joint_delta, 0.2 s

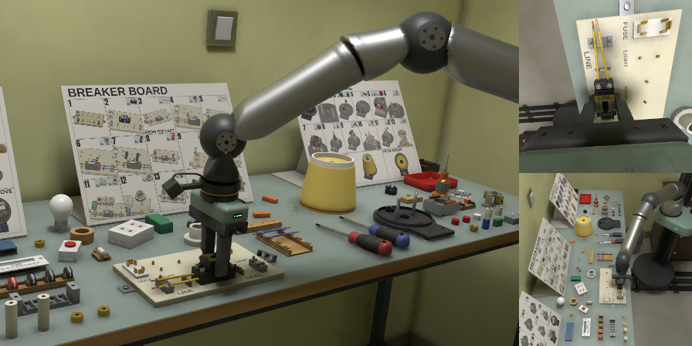R joints 2 69 17 58 -19 56 -25, 716 71 38, 0 0 -100, 65 -76 0, 33. Torso joints 581. Camera 601 1122 500, 5 -96 -27, -99 -7 9

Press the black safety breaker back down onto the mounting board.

R498504497497498498502467
